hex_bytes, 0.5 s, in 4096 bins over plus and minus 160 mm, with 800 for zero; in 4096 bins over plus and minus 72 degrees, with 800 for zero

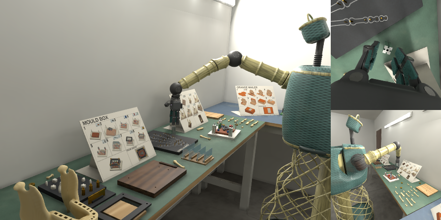R 87 527 1955, 0 100 0, -27 0 96, 44. Base. Camera 1487, 1 22 97, 100 -4 0

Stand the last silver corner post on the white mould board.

80B8349A280A80182AA9D800800800
